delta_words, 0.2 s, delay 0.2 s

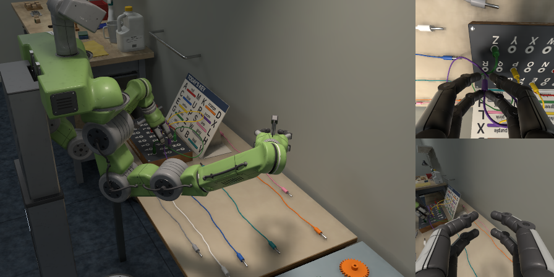R 207 688 1236, 18 28 94, 98 0 -19, 21, tips 18 -18 147, 18 19 146, -18 18 147, -18 -19 146. L -169 925 1653, 33 93 18, -45 -1 89, 13, tips 18 15 147, 18 -14 147, -18 -8 147, -18 9 147. Base. Camera 1051, 0 49 87, 100 -1 0

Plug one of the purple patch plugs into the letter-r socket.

R right 0 open 1t500500500i500500500m500501500r500499500 L down 17 open 1t500500500i500500500m500511495r500489495 B500500500
